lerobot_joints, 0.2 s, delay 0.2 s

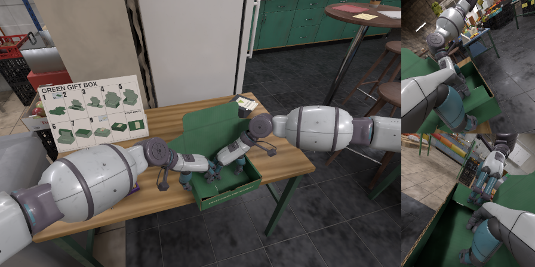R joints 84 35 -88 83 99 -48 -49, 708 -35 803, 0 0 -100, 8 100 0, 56, tips 21 20 153, 30 96 155, 5 97 154. L joints 94 48 -100 96 112 -36 -53, 665 99 856, 2 -11 -99, -14 98 -11, 57, tips 21 -20 154, 30 -96 155, 6 -97 154. Torso joints 509. Base. Camera 243 205 1505, 71 -20 -68, -28 -96 -1
{"right_j1.pos": 83.7, "right_j2.pos": 34.8, "right_j3.pos": -87.5, "right_j4.pos": 82.6, "right_j5.pos": 98.9, "right_j6.pos": -47.6, "right_j7.pos": -49.4, "right_grip.pos": 47, "right_thumb_x.pos": 21.3, "right_thumb_y.pos": 20.2, "right_thumb_z.pos": 153.0, "right_index_x.pos": 29.7, "right_index_y.pos": 96.3, "right_index_z.pos": 154.5, "right_middle_x.pos": 5.1, "right_middle_y.pos": 96.7, "right_middle_z.pos": 154.4, "left_j1.pos": 93.8, "left_j2.pos": 47.5, "left_j3.pos": -100.1, "left_j4.pos": 95.7, "left_j5.pos": 112.4, "left_j6.pos": -36.4, "left_j7.pos": -53.0, "left_grip.pos": 48, "left_thumb_x.pos": 20.9, "left_thumb_y.pos": -19.5, "left_thumb_z.pos": 153.6, "left_index_x.pos": 29.6, "left_index_y.pos": -96.2, "left_index_z.pos": 155.0, "left_middle_x.pos": 6.1, "left_middle_y.pos": -97.0, "left_middle_z.pos": 154.0, "t1.pos": 508.9, "forward.pos": 0.0, "left.pos": 0.0, "turn_left.pos": 0.0}

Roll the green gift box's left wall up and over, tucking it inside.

{"right_j1.pos": 82.2, "right_j2.pos": 34.8, "right_j3.pos": -86.9, "right_j4.pos": 81.4, "right_j5.pos": 100.0, "right_j6.pos": -46.7, "right_j7.pos": -51.9, "right_grip.pos": 48, "right_thumb_x.pos": 21.5, "right_thumb_y.pos": 19.9, "right_thumb_z.pos": 153.9, "right_index_x.pos": 29.6, "right_index_y.pos": 96.8, "right_index_z.pos": 154.7, "right_middle_x.pos": 6.1, "right_middle_y.pos": 96.7, "right_middle_z.pos": 154.5, "left_j1.pos": 94.8, "left_j2.pos": 46.4, "left_j3.pos": -101.1, "left_j4.pos": 94.8, "left_j5.pos": 111.0, "left_j6.pos": -36.9, "left_j7.pos": -50.8, "left_grip.pos": 39, "left_thumb_x.pos": 21.0, "left_thumb_y.pos": -25.6, "left_thumb_z.pos": 153.5, "left_index_x.pos": 29.6, "left_index_y.pos": -90.2, "left_index_z.pos": 155.0, "left_middle_x.pos": 6.0, "left_middle_y.pos": -91.4, "left_middle_z.pos": 155.2, "t1.pos": 507.6, "forward.pos": 0.0, "left.pos": 0.1, "turn_left.pos": 0.0}
